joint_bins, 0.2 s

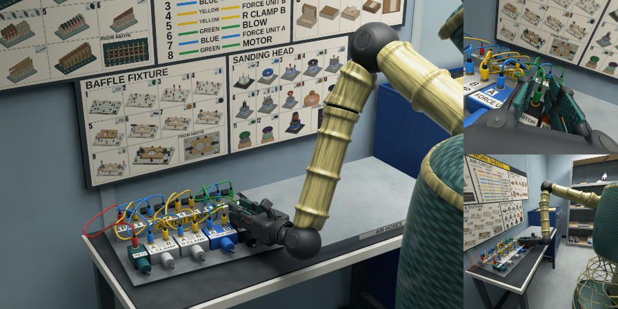R joints 113 7 27 120 5 93 153, 780 -46 83, 100 1 -5, 1 -100 0, 25. Torso joints 534. Base. Camera -415 922 931, 72 -57 -41, -63 -78 -2

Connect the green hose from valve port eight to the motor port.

129 128 129 131 128 131 128 58 128 128 128 128
